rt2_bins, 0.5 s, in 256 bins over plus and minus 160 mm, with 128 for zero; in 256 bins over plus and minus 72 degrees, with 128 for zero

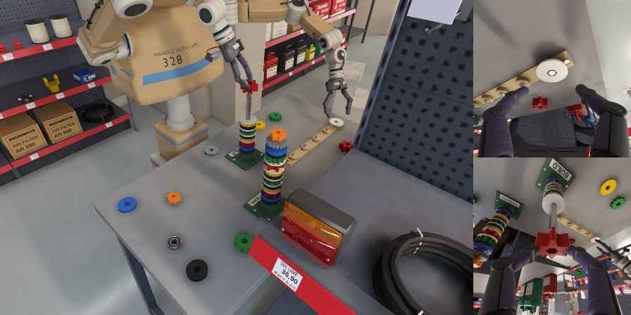R 393 18 313, 41 25 -88, -51 86 0, 29, tips 0 -23 145, 0 23 146. L 522 463 64, 42 -26 -87, 50 87 -1, 75, tips 0 46 146, 0 -46 147. Base. Camera 987 -646 754, -53 55 -65, 71 70 1

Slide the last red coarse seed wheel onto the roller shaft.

0 128 128 119 128 128 128 225 128 128 128 128 128 128 128 128 128 128 128 128 104 128 128 128 128 128 128 128 128 128
